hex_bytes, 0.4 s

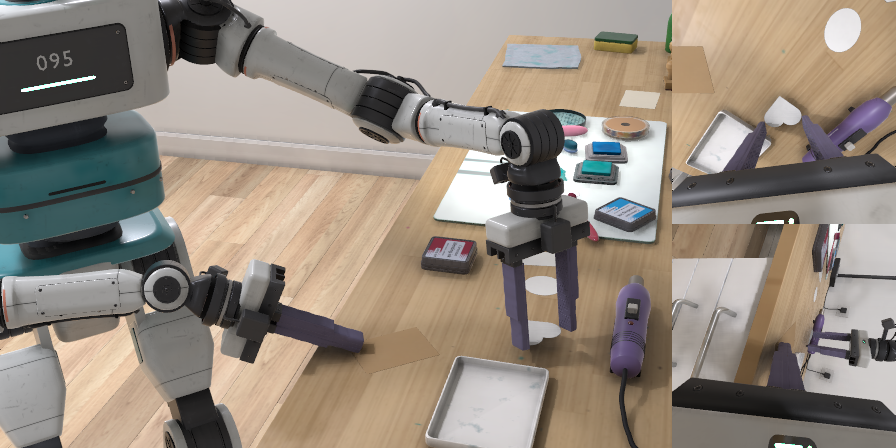R -13 728 1073, 92 40 3, 40 -92 2, 0. L 237 706 1048, 8 99 -14, 87 0 49, 67. Camera 742, -2 46 89, 100 5 0

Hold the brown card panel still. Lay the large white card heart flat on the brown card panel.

800800800800800800FF39CE49575081D7EA8E87BE
